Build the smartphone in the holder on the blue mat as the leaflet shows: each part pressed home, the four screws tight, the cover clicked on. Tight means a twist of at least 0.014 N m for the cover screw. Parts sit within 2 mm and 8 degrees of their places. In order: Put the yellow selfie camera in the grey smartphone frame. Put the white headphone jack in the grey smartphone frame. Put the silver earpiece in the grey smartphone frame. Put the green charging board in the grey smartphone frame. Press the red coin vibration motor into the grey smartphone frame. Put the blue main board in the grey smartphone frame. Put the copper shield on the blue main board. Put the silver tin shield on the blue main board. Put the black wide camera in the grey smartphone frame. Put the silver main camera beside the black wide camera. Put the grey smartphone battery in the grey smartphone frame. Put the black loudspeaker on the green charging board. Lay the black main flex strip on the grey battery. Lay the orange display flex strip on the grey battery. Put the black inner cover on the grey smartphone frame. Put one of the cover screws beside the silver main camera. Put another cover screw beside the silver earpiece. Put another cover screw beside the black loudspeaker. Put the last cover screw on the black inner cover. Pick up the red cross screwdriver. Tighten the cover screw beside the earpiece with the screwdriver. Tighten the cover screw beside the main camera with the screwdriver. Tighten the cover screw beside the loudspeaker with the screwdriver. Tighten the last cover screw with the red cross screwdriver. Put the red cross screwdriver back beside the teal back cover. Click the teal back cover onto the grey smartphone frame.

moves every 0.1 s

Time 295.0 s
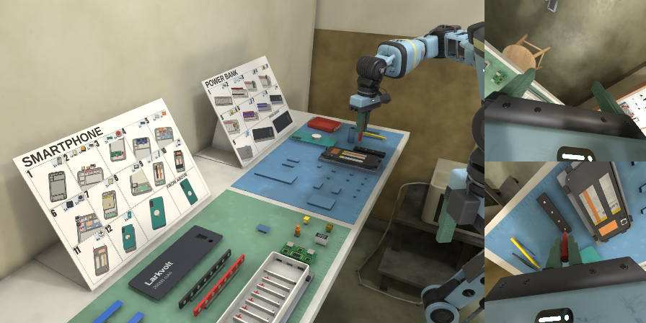C528 R601633552499600500416500445012e671564583 L578599353500600500507500400110e626558294

R500501500500529500500
R500501500500529500500
R500501500500527500500
R500501500500517500500
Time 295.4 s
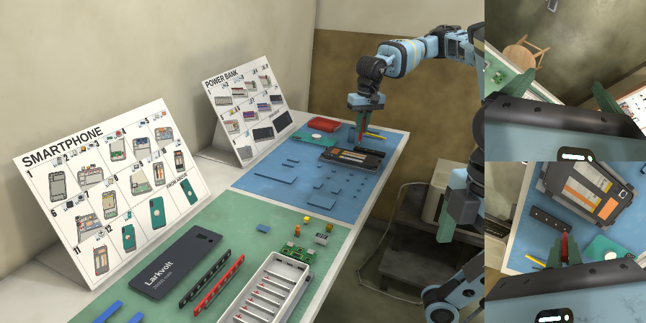C528 R601633552499600501402500483012e671564583 L578599353500600500507500400110e626558294

hold
hold
hold
R500500500500497500500
R500500500500483500500
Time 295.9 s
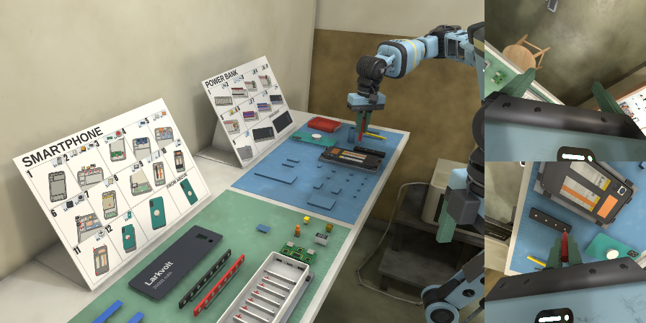C528 R601633552499600501401500484012e671564583 L578599353500600500507500400110e626558294

R500499500500469500500
R500499500500463500500
R500500500500461500500
R500500500500461499500
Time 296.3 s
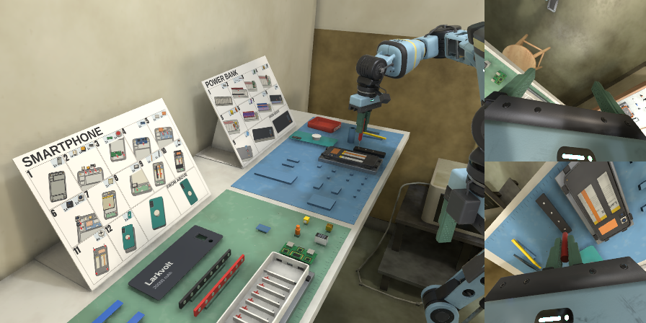C528 R601633552499600500422500437012e671564583 L578599353500600500507500400110e626558294

R500500500500464499500
R501500500500478500500
hold
hold
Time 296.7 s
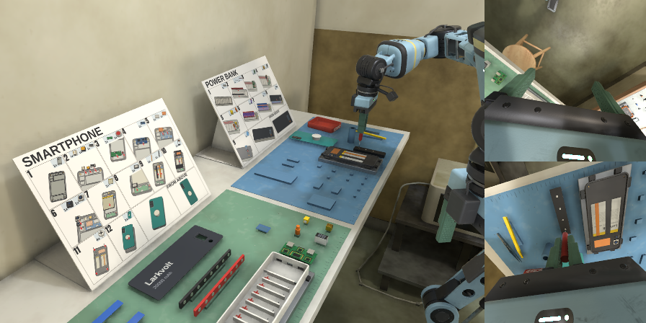C528 R601633552499600500448500414012e671564583 L578599353500600500507500400110e626558294

R500500500500500500500
hold
hold
hold
hold
R499500500
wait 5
R500501501
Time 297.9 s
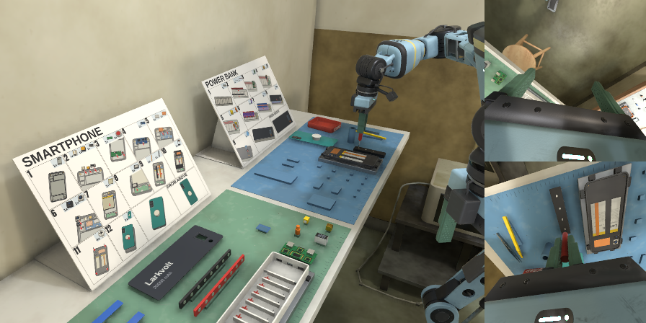C528 R601633552499600500448500414012e671564583 L578599353500600500507500400110e626558294

hold
R501501501
R501501500
R501502500
